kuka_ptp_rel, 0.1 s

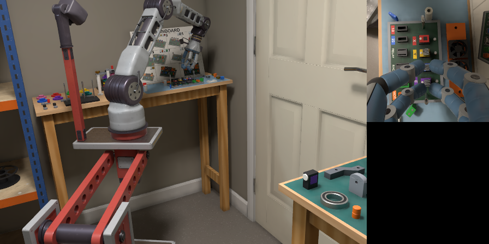R joints 25 36 75 13 90 -61, 853 -187 938, -21 35 -91, 84 55 2, 5, tips 18 -11 146, 18 10 146, -18 8 146, -18 -10 146. Torso joints 262. Base. Camera -1076 -506 1272, 93 17 -32, 16 -98 -6

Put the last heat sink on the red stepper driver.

PTP_REL {A1 0.55, A2 -0.17, A3 -0.13, A4 1.90, A5 -0.57, A6 2.66}
GRIP(20.5)
